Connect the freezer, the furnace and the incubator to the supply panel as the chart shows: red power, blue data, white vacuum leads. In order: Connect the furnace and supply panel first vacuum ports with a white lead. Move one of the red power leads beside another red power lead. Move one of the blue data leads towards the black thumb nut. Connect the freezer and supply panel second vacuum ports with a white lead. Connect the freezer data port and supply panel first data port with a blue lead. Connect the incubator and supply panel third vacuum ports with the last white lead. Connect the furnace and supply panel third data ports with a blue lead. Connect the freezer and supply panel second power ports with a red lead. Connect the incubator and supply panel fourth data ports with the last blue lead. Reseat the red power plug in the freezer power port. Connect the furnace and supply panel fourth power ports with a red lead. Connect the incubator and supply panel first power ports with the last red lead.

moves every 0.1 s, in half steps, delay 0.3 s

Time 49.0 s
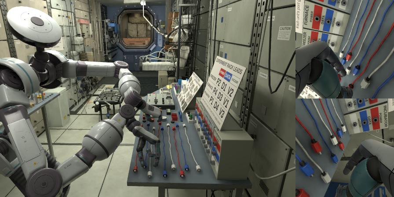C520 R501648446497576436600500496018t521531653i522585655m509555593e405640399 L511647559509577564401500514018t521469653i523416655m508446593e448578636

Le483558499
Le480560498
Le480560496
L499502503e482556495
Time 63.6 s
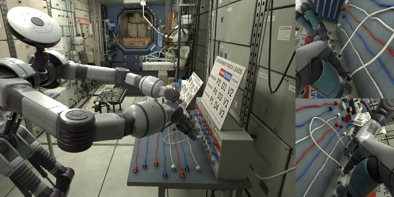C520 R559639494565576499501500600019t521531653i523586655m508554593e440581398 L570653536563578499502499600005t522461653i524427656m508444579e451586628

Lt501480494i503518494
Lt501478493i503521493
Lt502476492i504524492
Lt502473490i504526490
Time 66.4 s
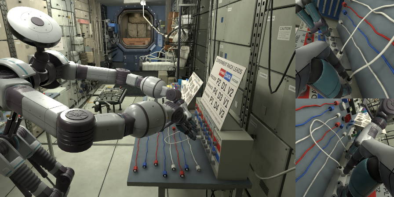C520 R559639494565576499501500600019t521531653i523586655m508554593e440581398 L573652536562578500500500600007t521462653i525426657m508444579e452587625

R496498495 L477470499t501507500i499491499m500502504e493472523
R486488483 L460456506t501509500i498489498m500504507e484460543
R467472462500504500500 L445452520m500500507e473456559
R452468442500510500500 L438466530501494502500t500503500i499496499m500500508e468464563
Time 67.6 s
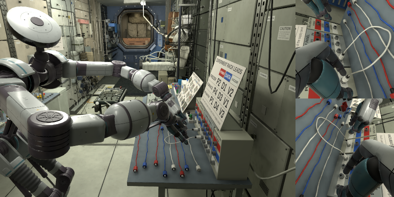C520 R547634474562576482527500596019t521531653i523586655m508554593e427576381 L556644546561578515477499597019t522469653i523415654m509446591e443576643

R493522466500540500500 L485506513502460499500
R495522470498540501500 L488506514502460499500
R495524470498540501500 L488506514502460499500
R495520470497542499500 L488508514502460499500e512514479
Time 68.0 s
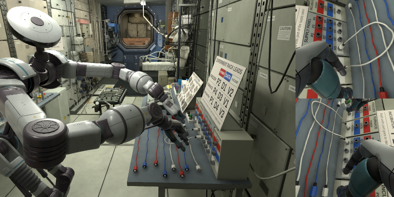C520 R544638465555576466554499584019t521531653i523586655m508554593e424583379 L552644551555578530452499588019t521469653i523415654m509446593e441581645

R495520470497542499500 L487508512502462499500
R496518474498540501500e515516520 L488508510502462499500
R496520476498540501500e521514525 L490510509503460501500
R498518480498542501500 L492510509503460501500
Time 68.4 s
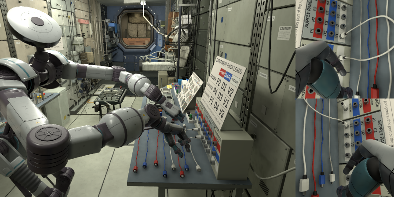C520 R543642458543577452575499566019t521531653i523586655m508554593e424589381 L549646554544578545430499571019t522469653i523415654m509446593e442586642

R498516482498542501500 L494512508503460501500
R500512485498540501500 L494512508502460499500
R500512485498540501500 L496512506502460499500
R498514488498540501500 L496514506503462501500e523510455
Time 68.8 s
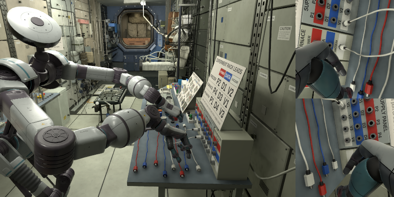C520 R541646452528577442590499543019t521531653i523586655m508554593e427592386 L547647557531577555413499550019t521469653i523415654m509446593e446589636

R500512487498538501500 L497514503503466501500e523506455
R501510489499532503500 L497510505503470501500
R500508494499524503500 L497508503503476501500
R499506496498514501500 L499504503503484501500
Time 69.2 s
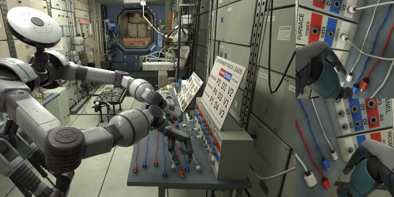C520 R540648449511577437599498516019t521531653i523586655m508554593e432596393 L545649559515577562403500525019t522469653i523415654m509446593e449592628

R499502498498506501500
hold
R500500500
R498502501500500500500
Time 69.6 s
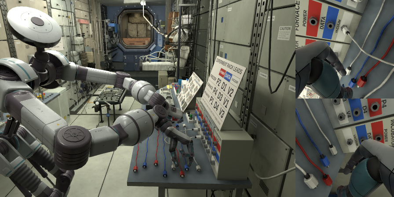C520 R540650447500577436600499498019t521531653i523586655m508554593e435598398 L544651560504577564400499508019t522469653i523415654m509446593e452593622

R500504500 L499502498t500499500
R500518500500502500500e501502504 L497518499t500497500i500503500
R499534503500504500500e503508510 L496536499500498500500t500494499i500505499m500500499
R499548503 L496550501t499500500i500499500m500500501
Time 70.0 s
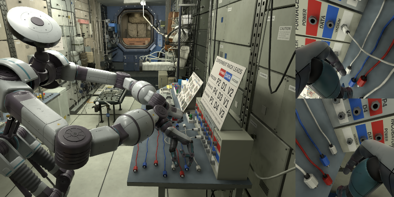C520 R540650447499576435600499498019t521531653i523586655m508554593e435598398 L544651560504576565400499507019t521469653i523415654m509446593e452593622

R499550503500502500500 L497552499t499500500i500501500m500500501
R501542502 L497542499t501493499i501507499m500500499
R499530503 L497530499t500501500i499499500m500500499
R500514500 L501516502t500501500i499498500
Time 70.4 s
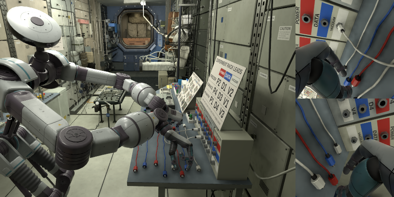C520 R540655447498576435600499496019t521531653i523586655m508554593e436599400 L544656560503576565400499506013t521465653i523418654m509446592e452596621

Li500497501m500500501
Li500498501
hold
Ri500499500
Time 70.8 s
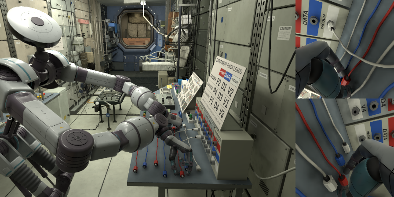C520 R540662448498576435600499495019t521531653i523586655m508554593e435603401 L543663560503576565400499506012t521465653i523419654m509446592e451600620

Li499498501
hold
R502504499 Li499497501
hold
L501504502
hold
Li499496501
Ri500499501
Rt500504500i500498501 Lt500498500i500502500
R499504498501498502500t500505500i500495500 L505504503500504500500t500496500i501506500
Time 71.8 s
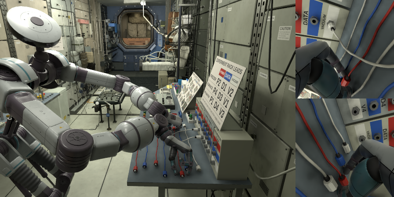C520 R540662447498576435600499495019t521531653i523585655m508554593e435603401 L543663560504576565400499507014t521466653i523419655m509446593e451600620

R499504498t500505500i501493500 L508504504
R499504498501496502500t500505500i501492500 L506504504501504502500t500497501i501506500
Rt500504500i501492499 Lt500497501i501506500
Rt500504500i501490499 Lt500496500i501506500
Rt500504500i502490499 Lt500500499
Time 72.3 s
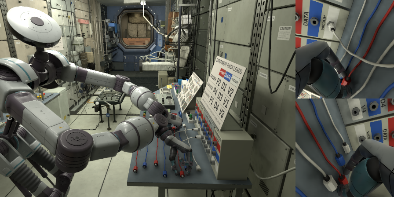C520 R540662447498576436600499496013t521535653i523584656m508554593e435603401 L544663560505576565400500508009t521463653i523422655m509446593e451599620

Rt500505500i501491499 Lt500493498i501509498m500500499
Rt500499500i502489499 Lt501487497i502514496m500500496
Rt500502499i501492498 Lt502483496i503518494
Rt501507498i502488497m500500498 Lt502484496m500500496
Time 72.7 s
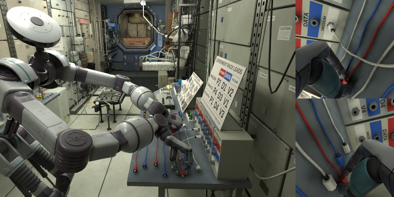C520 R540661447499576436600499498007t521539653i523579656m508554593e435603400 L544663560506576565400499509006t521462654i524425656m509446593e451599620

Rt502514496i503484494m500499496 Lm500500496
Rt501515496i503481494 Lm500500496
R496504501t501516495i503479493m500500496 L499504503t502482495i503520493m500500496
R493488504t502524491i505472489m500500496 L494488500t503475491i505528489m500500496e502486506
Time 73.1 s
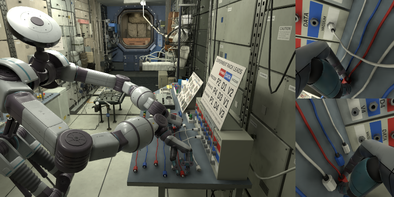C520 R540661447499576436600499497005t521540653i523576656m508554593e435602400 L544663560506576565400499509004t521459653i524425656m509446589e451599620

R485466507t503525491i505471489m500500496 L485466499t503474491i505529488m500500496
R463448508t503524492i505474490m500500496e495476478 L461448496m500500496
R433448507t502517495i503481494m500500496e483478466 L433448494t503476491i502526489m500500496
R409466504t502513496i503484495m500500496e471490457 L408464496500498500500t506480494i493520492m500499497
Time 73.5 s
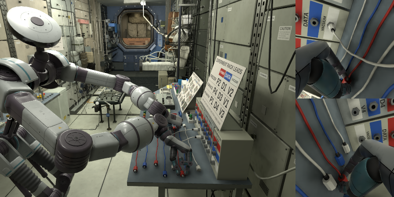C520 R539661447499576435600499497003t521541653i524575656m509554588e434602400 L544662560505576565400499509003t521459653i524426656m509445584e451599621

R398484501501502502500t503516495i502482494m500500496e465500457 L399480499500496500500t511479493i494522490
R393500501t503519494i503479492e462506460 L393498501501496502500t513474492i503525490
R393500501t503521493i503477491m500501498e461508462 L396498502501496502500t511472490i505526489
R393502501499504503500t503524492i504474490m500502498e464508465 L394502502t508472490i505526490
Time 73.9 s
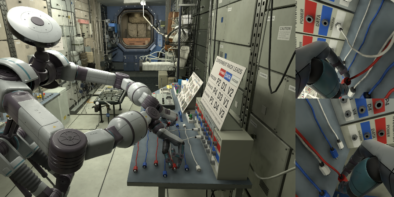C520 R528652449500577436600499498003t521541653i524575656m509554583e431599393 L532653559506576564400500509002t515459652i526428655m509445579e449595627

R395506500t504527490i505473489e465510469 L396506502501496502500t506471490i503526489
R407512498e469510474 L408512502501494502500t506472490i498527488
R421524496e470514478 L423524503
R450538495t504526491e477516488 L449538506t510474491i496528488
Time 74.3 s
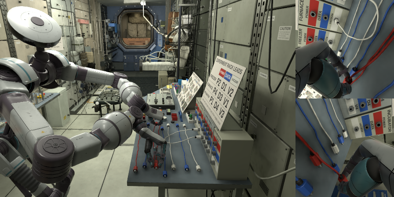C520 R506652449499577436600499497003t521541653i524574655m509555579e423600385 L511652559505577564400500508003t521459653i532428656m509444579e444597634

R475544493e486516496 L475544506i505526489
R492542494t503524492i503475490 L491542505t508474491i504524491
R496534495t503517495i502481494 L499532504t505481494i502518494m500499499
R501514497t503514496i502485495 L501514504t503486496i502513496
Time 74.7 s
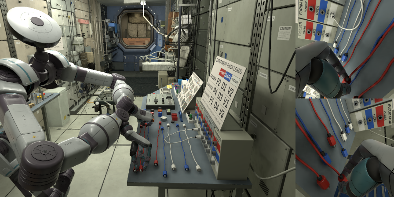C520 R491655448498577436600499496003t521541653i525574656m509556578e416602380 L495656560504577564400500506004t521459653i524427655m509444579e440601638

Rt503513496i502487496 Lt498486496i502515495
Rt503516495i503484495 L498504501t499485496i503517495
Rt503518495i503481494 Lt499482495i503519494m500501501
Rt503521493i504479492 Lt501479493i504522492
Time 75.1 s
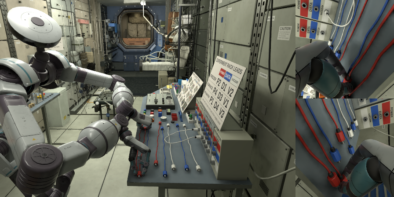C520 R490662447497576436600500496004t521541653i524574656m509556578e415605380 L495662561503576564400499505005t524460654i524426656m509444578e439604638

Rt502516495i502484495
R500504500t501505499i501495499 L501500502t501486496i502515495m500500502
R500502500t500499500i500501500 Lt501497499i500502498m500501505
Lt500504500i499494499m500501512
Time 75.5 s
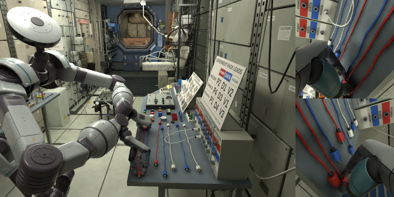C520 R489662447497576436600500496004t522541653i524574656m509556578e415605380 L494662561503576564400499505004t521460654i524426656m509444578e439604638

Rt500499500i500501500 Lt500505500i499493499m500501508
Ri500502500 Li499493500
R500498500t500498500i499505500 L500494500t500504500i499496500m500500503
R500478500t500495499i499509499m500500502 L500474500i500499500
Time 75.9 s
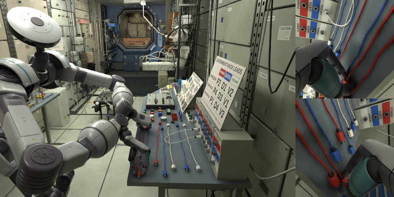C520 R489661447497577436600500496007t521538654i524575656m509556578e415605380 L494662561503576564400499505006t521461654i524424655m509446584e439604638

R507454502i499507499m500498509 L506454500t500501499i500501500e509474501
R529438505t500498500i500502500m500499506 L528438504t500499500m500500502
R554438510t500501500m500499509 L553438508
R579450517i500498500m500500506e546476532 L578452515
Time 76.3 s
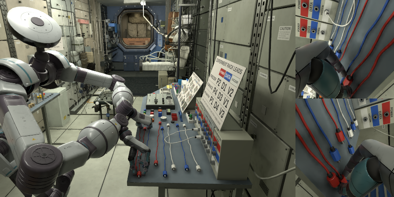C520 R489660447497577436600500496011t521536653i523579655m509556579e415604380 L494661561503576564400499505013t521466653i523418655m509446591e439603638

R593464521t500502500i500498500m500500506e551480540 L594468518t500499500
R601478520e553486546 L600480518
R601486520499500498500m500500502e549492549 L600486518
R603492520e548494552 L601492520
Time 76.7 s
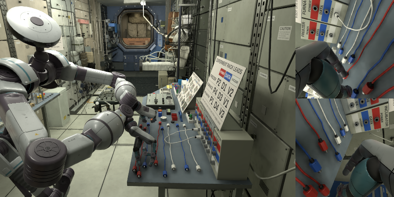C520 R499649449497577436600500496013t521535653i523582655m509554589e421600383 L503649563503576565400499505012t521465653i523419655m509446592e441597638

R603496522m500500501e545494555 L601496520
R601506520e543496556 L600506518501502497500
R599510521e539498557 L598510519
R590518518e534502554 L589518516
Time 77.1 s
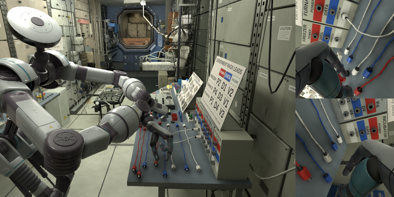C520 R519645453496576435600500495011t521536653i523581655m509554592e431597393 L524646566502576565400498505012t521465653i523419655m509446592e445593635

R576522515e528504548 L574520514
R556520510 L556520510
R538516507 L538516507
R520508502 L518508505
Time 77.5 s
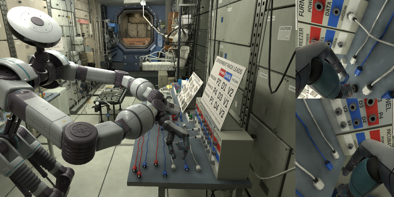C520 R539647457496576435600501495011t521536653i523581655m509554593e440597405 L543648570502576565400498504012t521465653i523419655m509446592e449591629

L504504501
hold
hold
R500504500 L500504500
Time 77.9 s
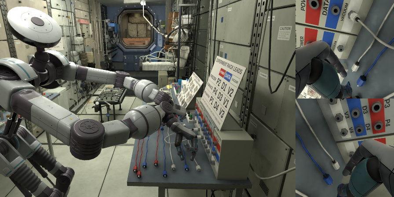C520 R547650459497576435600500495011t521536653i523581655m509554593e444598412 L552651571502576565400499505012t521465653i523419655m509446592e451593625

R501518502t500497500i500503500 L500520500498498501500t500504500i499496500
R499536503t500495500i499504500 L500536500498496501500e501512491
R498548501 L500548500t500504500e501516489
R500550500 L502550499500498500500i500498500e499518490
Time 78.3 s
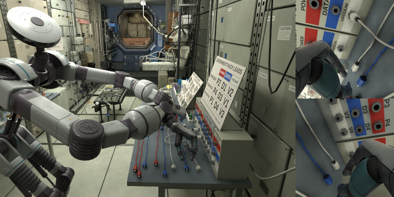C520 R547650459497576435600500496011t521536653i523581655m509554593e443598411 L552651572503576565400499505012t521465653i523419655m509446592e451593625

R500540500501500497500 L501542502
R499528503 L500530500
R498514501 L500514500
hold
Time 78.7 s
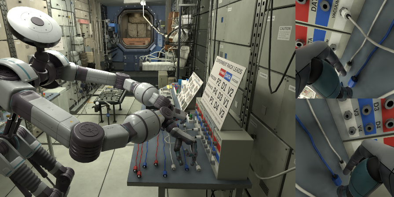C520 R547658459497576435600500495018t521531653i523584655m509554593e443601413 L552659571501576564400499503018t521469653i523415655m509446592e451596623

hold
hold
Ri500501499
hold
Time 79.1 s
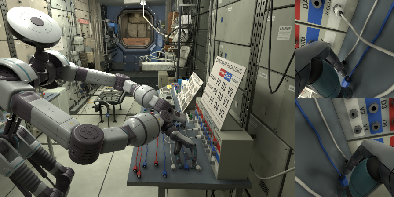C520 R547662459498577436600499496018t521531653i522584655m509554593e442603413 L552663571501576564400499503018t521469653i523416655m509446592e451598623

Rt500503500i500496500 Lt500497500i500502500
R502502499499500503500t500505500i500496500 Lt500494500i500504500
R502502499499498503500
R499502498t500504500i501494500 L501504502t500495500i501505500
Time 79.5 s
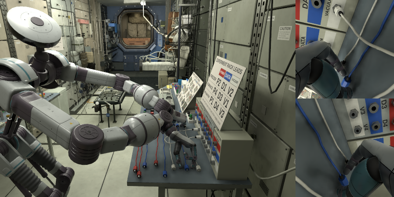C520 R547662459498577436600499496018t521531653i523585654m509554593e442603413 L552663572501576564400499503018t521469653i523416655m509446592e450598623

Rt500504500 Lt500496500i501506500
Ri501494500 Lt500496500i501506500
Rt500504500i501492499 L499504503501500502500t500496500i501508500
R500504500t500504500i501492499 Lt500496500i501509499
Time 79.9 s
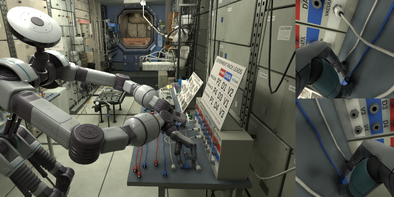C520 R547662459498576435600499497011t521536653i523582655m509554593e442603413 L552663571502576564400499503011t521463653i523417655m509446592e451598623

Rt500504500i501492499 Lt500501500i501510499
Rt500500499i501497499 Li501511499
Rt500505498i501492497m500500499 Lt500496499i501509498
Rt501510497i502487496m500499496 Lt501488497i502512496m500500497
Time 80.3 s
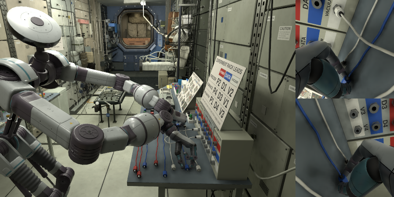C520 R547662459498576435600499497006t521540653i523578656m509554593e442603413 L552663572502576565400499503005t521459654i523421656m509446592e451598623

Rt502513496i503484495 L498506501t502483495i503517494m500501496
Rm500500496
R499492503t502518494i504478492m500500496 L497494499t502480493i504524491m500500496
R498474507t502522492i504474490m500500496 L497474499t502477492i505529489m500500496
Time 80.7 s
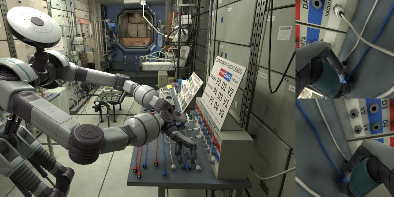C520 R547662459498576435600499496003t521541652i523577655m509554590e442603413 L552663572502576565400499503003t521458653i523423656m509446591e451598623

R493454517t502520494i503477492m500500496e508478499 L493454504t502479493i504525491m500500496
R483444533t502513496i503485495m500500496e513474506 L483442518500502500500t502485495i503518494m500500496
R475462541500502500500t502509498i502489497m500500496e512486513 L475462533t501489497i502513496m500500496
R474496542t502511497i502488496m500500496 L474496542500502500500t501487496i502515495m500500496
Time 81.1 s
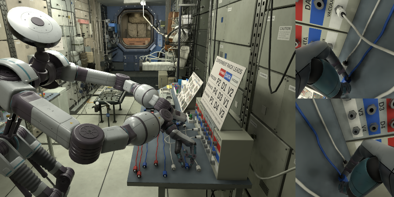C520 R547659460498576435600500497002t521542652i524575655m509554586e442603413 L552660571501576565400499503002t521458653i524424655m509446586e451597623

R480532529499502503500t502514496i502485495 L479532538t502484495i503517494m500500497
R491546511t502513496i502487496m500501498 L491544524t501488496i502513496m500499497e487510517
R499542496t501511497i501490497m500502498 L499542509
R499532492 L501534502501500502500m500498499
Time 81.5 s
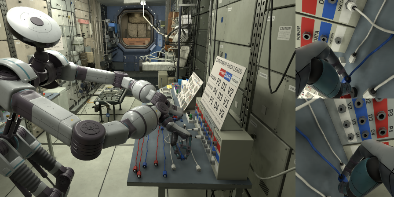C520 R542654467498576436600499496003t521540653i524575655m509554581e444600414 L547655578502576565400499505003t521458653i524424655m509446581e447594630

R499520496 L498520501m500499499
Lt503485496i503516495
L499508504t504483495i503518494
Rt502513496i502486496 Lt504480494i503521493
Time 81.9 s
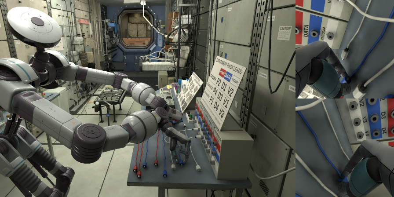C520 R542661467497576435600500495004t521541653i524575655m509556578e443604416 L546662580502576565400499505004t520458653i524424655m509445579e446596632

Rt503516495i503484495 Lt504478493i504523492
Rt503518494i503481494 Lt504475492i504525491
Rt501510497i501490497 Lt502486496i502514496
R501500502t500501500i500499500 L499506504t500499500i500502500
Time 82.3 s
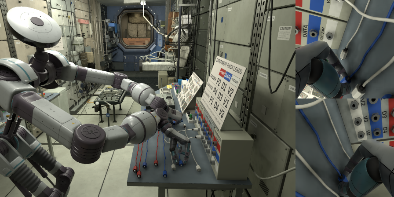C520 R541662467497576435600500495004t521541653i524575655m509556578e443605416 L546662580502576565400499505003t520458653i524424655m509444578e446596632

Rt500499500i500501500 L499504504t500501500i500500499
Rt500499500 Lt500502500i500500499
Rt500499500i500501500 Li500500499
Ri500502500 Lt501501499i500499500
